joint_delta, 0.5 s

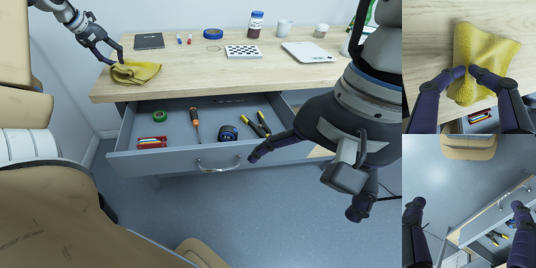R joints 139 -10 -89 87 -84 45 100, 283 12 258, 0 0 -100, 0 100 0, 126, tips 0 -74 146, 0 74 147. L joints 143 36 108 65 69 26 -59, 398 675 215, 50 0 -87, 61 -71 35, 2, tips 0 7 146, 0 -12 146. Torso joints 375. Camera 97 53 495, 53 42 -74, 62 -79 0

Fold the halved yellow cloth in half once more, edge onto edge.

R500501499500500500499500 L528654542398527529497498t500475485i500536478
